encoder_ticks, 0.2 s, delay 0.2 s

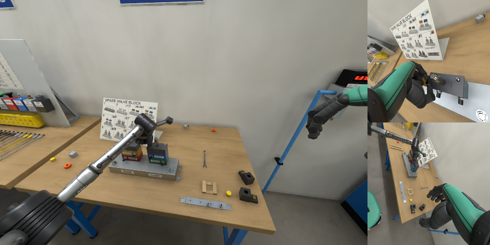R joints 96 113 -50 132 122 -84 -2, 269 -331 445, -1 0 -100, 87 50 -1, 62, tips 15 8 124, 21 85 125, 4 85 125, -13 85 122, -28 88 109. L joints 56 15 -48 77 14 -90 63, 619 105 161, -1 -1 -100, -91 -42 1, 8, tips 18 -31 107, 18 -64 108, 7 -43 72, -10 -40 63, -21 -39 58. Torso joints 321. Base. Camera 115 -10 601, 85 -10 -52, -11 -99 1
3136,3330,1479,3547,3441,1087,2024,62,15,8,124,21,85,125,4,85,125,-13,85,122,-28,88,109,2685,2223,1498,2929,2209,1029,2761,8,18,-31,107,18,-64,108,7,-43,72,-10,-40,63,-21,-39,58,321,0,0,2048

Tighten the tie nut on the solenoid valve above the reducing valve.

3136,3329,1480,3547,3441,1087,2025,62,15,8,124,21,85,125,4,85,125,-13,86,122,-28,88,109,2786,2029,1511,2621,2085,830,3145,3,18,-35,105,19,-57,106,7,-44,74,-10,-40,66,-21,-39,59,321,0,0,2048
